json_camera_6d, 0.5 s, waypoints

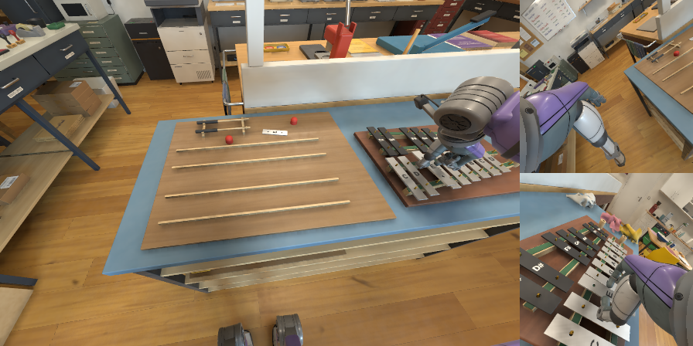R 456 -16 466, -1 62 79, 99 -11 9, 10, tips 18 29 107, 18 64 108, 6 44 63, -10 42 56. L -475 -1 185, 0 62 79, 14 78 -61, 96, tips 15 12 123, 21 -106 124, 4 -106 125, -13 -107 122. Base. Head -8 52. Camera 408, 0 -62 -79
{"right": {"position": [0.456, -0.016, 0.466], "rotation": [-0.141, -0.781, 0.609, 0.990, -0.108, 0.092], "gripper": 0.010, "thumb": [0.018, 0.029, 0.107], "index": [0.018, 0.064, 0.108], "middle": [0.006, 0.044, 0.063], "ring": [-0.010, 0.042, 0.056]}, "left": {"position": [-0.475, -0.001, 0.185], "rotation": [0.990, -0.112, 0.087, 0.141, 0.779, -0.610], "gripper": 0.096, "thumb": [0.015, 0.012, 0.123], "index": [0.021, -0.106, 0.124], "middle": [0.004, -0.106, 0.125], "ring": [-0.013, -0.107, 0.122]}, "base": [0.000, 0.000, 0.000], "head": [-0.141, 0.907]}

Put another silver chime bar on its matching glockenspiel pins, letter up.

{"right": {"position": [0.457, -0.013, 0.469], "rotation": [-0.141, -0.780, 0.610, 0.990, -0.113, 0.085], "gripper": 0.000, "thumb": [0.018, 0.037, 0.103], "index": [0.019, 0.057, 0.105], "middle": [0.006, 0.045, 0.063], "ring": [-0.010, 0.041, 0.057]}, "left": {"position": [-0.475, -0.001, 0.186], "rotation": [0.990, -0.111, 0.087, 0.141, 0.779, -0.610], "gripper": 0.096, "thumb": [0.015, 0.012, 0.123], "index": [0.021, -0.106, 0.124], "middle": [0.004, -0.106, 0.125], "ring": [-0.013, -0.107, 0.122]}, "base": [0.000, 0.000, 0.000], "head": [-0.142, 0.907]}
